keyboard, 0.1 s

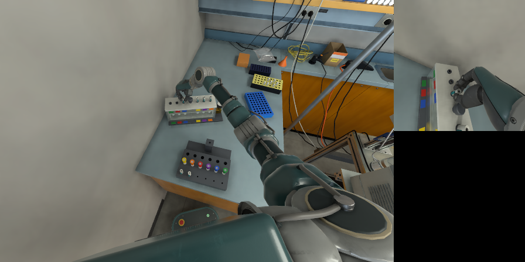R -76 580 572, -6 100 4, -88 -7 48, 6, tips 15 36 124, 23 56 126, 7 57 125, -10 42 58, -22 41 53. Base. Head -13 58. Camera 737, 0 85 53, 100 0 0

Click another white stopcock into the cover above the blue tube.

> x6
